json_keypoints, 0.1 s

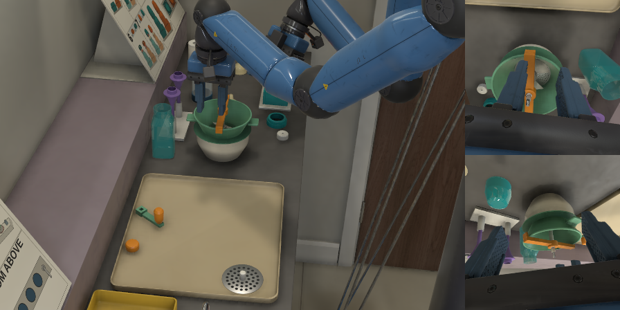R 344 -356 150, 40 38 -83, -68 73 0, 94. L 465 -196 164, 0 0 -100, 99 -16 0, 38. Base. Camera 350 1219 1034, 4 -82 -58, -100 -6 3
{"right": {"points": [295.7, -402.0, 250.3, 382.9, -397.9, 150.1, 304.9, -314.8, 150.4]}, "left": {"points": [465.8, -195.7, 284.2, 494.0, -200.5, 164.1, 436.7, -191.2, 164.3]}, "base": [0.0, 0.0, 0.000]}

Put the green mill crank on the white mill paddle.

{"right": {"points": [290.0, -405.5, 248.2, 382.8, -397.5, 153.5, 305.4, -313.8, 153.4]}, "left": {"points": [477.7, -166.2, 281.9, 505.5, -173.0, 161.8, 448.9, -159.7, 162.0]}, "base": [0.0, -0.2, 0.000]}
